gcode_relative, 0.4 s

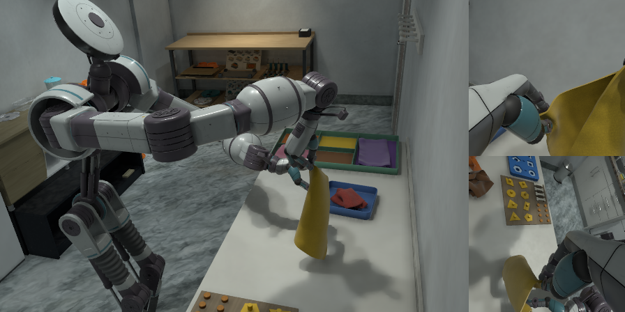R 786 -117 381, 20 41 -89, -74 -53 -41, 0, tips 18 48 153, 30 58 153, 7 60 154. L 808 -7 221, 57 -59 -57, -82 -49 -31, 0, tips 22 -53 150, 30 -71 154, 6 -66 152. Base. Camera 842 -1306 1024, -21 87 -45, 98 20 -7

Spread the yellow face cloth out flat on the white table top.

T1 G91 G1 X6.6 Y-12.4 Z-6.7 A-3.7 B-7.1 C9.3 S0.0
T2 G91 G1 X7.1 Y9.0 Z11.6 A7.0 B-0.3 C-4.9 S0.0
